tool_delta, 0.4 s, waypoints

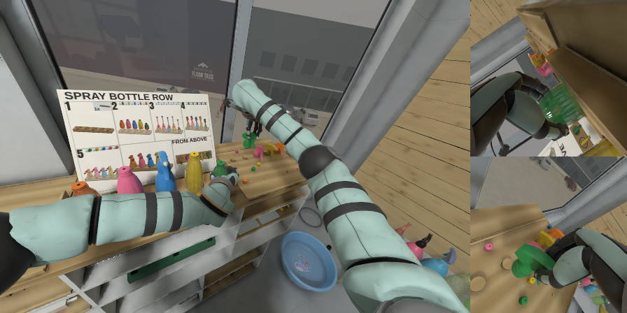R 109 272 579, 1 100 0, 72 -1 70, 13, tips 13 26 104, 17 52 105, 3 51 105. L 1 346 417, -46 29 84, -88 -1 -48, 43, tips 12 -9 104, 18 -68 105, 3 -62 105. Base. Head -31 19. Camera 414, 8 55 83, 99 -15 0

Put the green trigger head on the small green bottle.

R494463490501500440487t501514496i500491497m500494498 L500500500500500500485t502482498i500511499m500506499 B500500500
